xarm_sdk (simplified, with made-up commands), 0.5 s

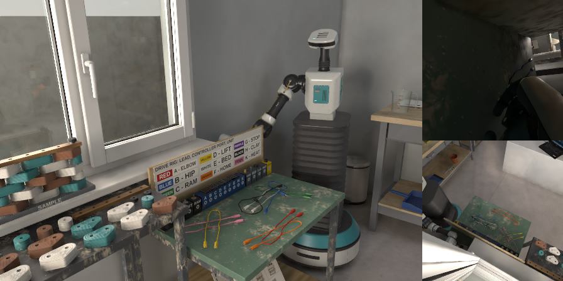R 594 -514 12, 11 -50 -86, 98 22 0, 11, tips 17 28 106, 17 65 108, 6 43 74, -10 40 66, -21 39 59. Base. Camera 2169 288 783, -86 -42 -30, -43 90 -4
arm.set_servo_cartesian([594.5, -513.7, 12.0, 180.0, 30.7, 102.7])
arm.set_gripper_position(99)
arm.move_thumb(17.2, 28.3, 106.3)
arm.move_index(17.4, 65.5, 108.0)
arm.move_middle(6.3, 43.4, 74.4)
arm.move_ring(-9.7, 40.0, 66.2)
arm.move_little(-20.9, 39.1, 59.3)
base.move(0.0, 0.0, 0.0)

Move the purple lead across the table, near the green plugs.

arm.set_servo_cartesian([596.4, -514.5, 9.8, 180.1, 30.6, 102.7])
arm.set_gripper_position(100)
arm.move_thumb(17.1, 28.8, 106.9)
arm.move_index(17.2, 65.6, 108.0)
arm.move_middle(6.8, 43.4, 73.9)
arm.move_ring(-9.8, 39.7, 66.3)
arm.move_little(-20.7, 39.0, 59.2)
base.move(69.3, -21.2, -0.1)
